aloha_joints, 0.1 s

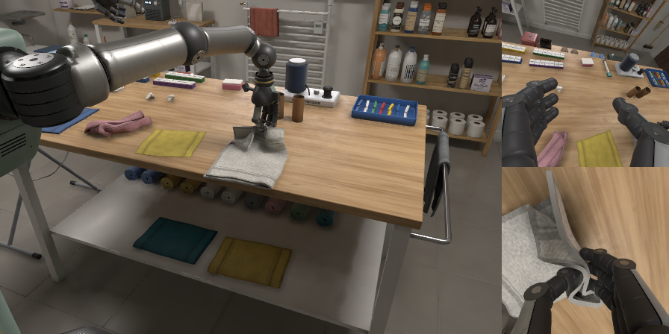R joints 97 17 -147 25 -65 50 126, 715 -416 919, 3 -1 -100, 95 -31 3, 3, tips 0 -14 145, 23 2 146, 0 7 148, -23 1 146. L joints 138 24 -124 97 -42 -8 -105, 737 77 1246, 81 -20 -55, -10 -97 20, 76, tips 0 48 145, 23 -46 147, 0 -46 147, -23 -46 147. Torso joints 719. Camera -398 -818 1466, 80 32 -51, 37 -93 -1
[2.400, 0.427, -2.168, 1.690, -0.738, -0.144, -1.830, 0.60, 0.000, 0.048, 0.145, 0.023, -0.046, 0.147, 0.000, -0.046, 0.147, -0.023, -0.046, 0.147, 1.689, 0.304, -2.557, 0.445, -1.128, 0.871, 2.197, 0.03, 0.000, -0.014, 0.145, 0.023, 0.002, 0.146, 0.000, 0.007, 0.148, -0.023, 0.001, 0.146, 0.719]

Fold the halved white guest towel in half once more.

[2.399, 0.427, -2.168, 1.690, -0.737, -0.145, -1.830, 0.60, 0.000, 0.048, 0.145, 0.023, -0.045, 0.147, 0.000, -0.045, 0.147, -0.023, -0.045, 0.147, 1.653, 0.294, -2.532, 0.392, -1.121, 0.856, 2.031, 0.00, 0.000, -0.004, 0.141, 0.023, -0.002, 0.145, 0.000, 0.000, 0.145, -0.023, 0.000, 0.145, 0.720]
